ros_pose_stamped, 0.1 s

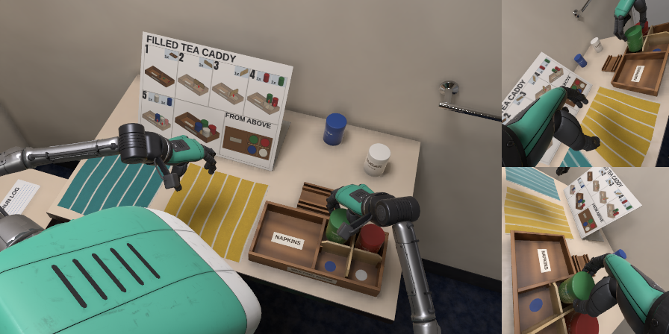R 519 -118 118, 0 0 -100, 53 85 0, 51, tips 15 13 124, 24 80 126, 6 78 125, -10 43 55, -22 42 51. L 410 220 183, 1 0 -100, -93 38 0, 70, tips 15 -4 125, 24 -89 125, 6 -89 126, -10 -41 66, -22 -39 60. Base. Camera -27 -194 1072, 49 29 -82, 51 -86 0
right_pose: {position: {x: 0.5192, y: -0.1177, z: 0.1180}, orientation: {x: -0.276, y: -0.961, z: -0.001, w: 0.000}}
right_gripper: {position: 0.0512}
right_thumb: {thumb_x: 0.0150, thumb_y: 0.0126, thumb_z: 0.1243}
right_index: {index_x: 0.0235, index_y: 0.0796, index_z: 0.1256}
right_middle: {middle_x: 0.0064, middle_y: 0.0781, middle_z: 0.1255}
right_ring: {ring_x: -0.0101, ring_y: 0.0434, ring_z: 0.0555}
right_little: {little_x: -0.0220, little_y: 0.0416, little_z: 0.0507}
left_pose: {position: {x: 0.4102, y: 0.2200, z: 0.1829}, orientation: {x: -0.558, y: 0.830, z: -0.001, w: 0.003}}
left_gripper: {position: 0.0697}
left_thumb: {thumb_x: 0.0152, thumb_y: -0.0042, thumb_z: 0.1246}
left_index: {index_x: 0.0240, index_y: -0.0888, index_z: 0.1254}
left_middle: {middle_x: 0.0061, middle_y: -0.0890, middle_z: 0.1255}
left_ring: {ring_x: -0.0102, ring_y: -0.0406, ring_z: 0.0659}
left_little: {little_x: -0.0215, little_y: -0.0392, little_z: 0.0599}
base: {forward: 0.0000, left: 0.0000, turn_left: 0.000}

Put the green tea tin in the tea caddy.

right_pose: {position: {x: 0.5191, y: -0.1174, z: 0.1126}, orientation: {x: -0.276, y: -0.961, z: -0.001, w: 0.001}}
right_gripper: {position: 0.0368}
right_thumb: {thumb_x: 0.0161, thumb_y: 0.0259, thumb_z: 0.1233}
right_index: {index_x: 0.0228, index_y: 0.0732, index_z: 0.1250}
right_middle: {middle_x: 0.0064, middle_y: 0.0703, middle_z: 0.1236}
right_ring: {ring_x: -0.0102, ring_y: 0.0437, ring_z: 0.0552}
right_little: {little_x: -0.0216, little_y: 0.0416, little_z: 0.0507}
left_gripper: {position: 0.0696}
left_thumb: {thumb_x: 0.0152, thumb_y: -0.0038, thumb_z: 0.1247}
left_index: {index_x: 0.0239, index_y: -0.0885, index_z: 0.1253}
left_middle: {middle_x: 0.0060, middle_y: -0.0892, middle_z: 0.1255}
left_ring: {ring_x: -0.0102, ring_y: -0.0406, ring_z: 0.0653}
left_little: {little_x: -0.0213, little_y: -0.0393, little_z: 0.0600}
